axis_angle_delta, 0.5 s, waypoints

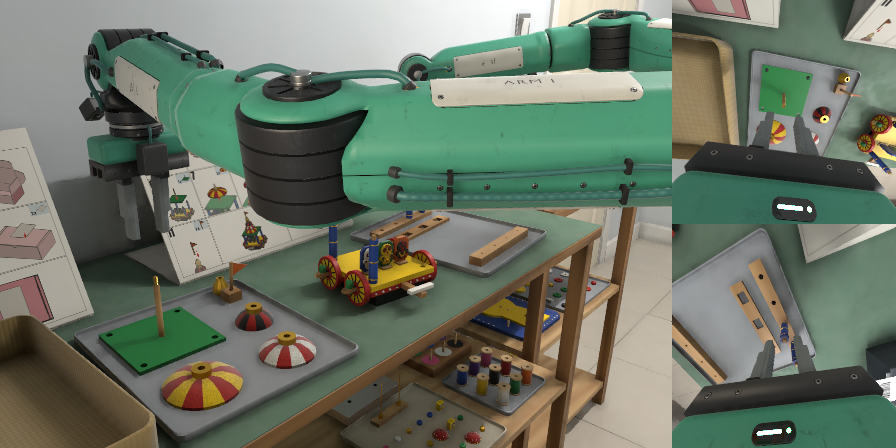R 735 -272 107, 1 1 -100, 95 -31 0, 29. L 769 357 169, 0 0 -100, -19 -98 0, 30. Base. Camera 129 815 436, 56 -76 -33, -81 -59 0

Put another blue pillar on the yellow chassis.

right position: 0.0 0.0 -3.0
left position: 0.0 0.0 0.0
base: 0.0 0.0 0.0
